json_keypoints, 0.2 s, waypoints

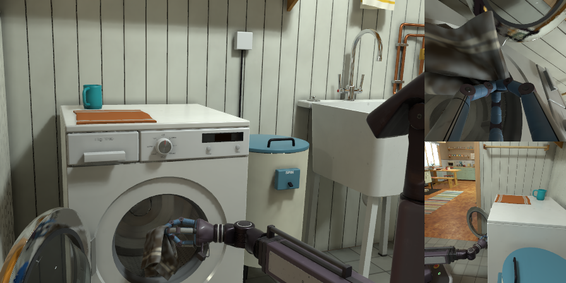R 654 -160 501, 93 37 -1, 1 1 100, 1, tips 0 -3 144, 7 4 142, -12 9 146. Camera -2 979 1052, 40 -90 -19, -91 -41 3
{"arm": {"points": [543.0, -205.4, 502.3, 654.2, -160.6, 491.0, 654.4, -160.4, 511.8], "thumb": [0.0, -3.1, 144.3], "index": [6.6, 3.6, 142.1], "middle": [-11.6, 8.8, 146.2]}}

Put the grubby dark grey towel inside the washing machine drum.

{"arm": {"points": [593.6, -201.4, 501.3, 712.0, -184.0, 480.5, 712.6, -183.4, 517.9], "thumb": [0.0, 15.9, 130.5], "index": [-13.7, -8.0, 126.0], "middle": [15.9, -9.3, 123.8]}}
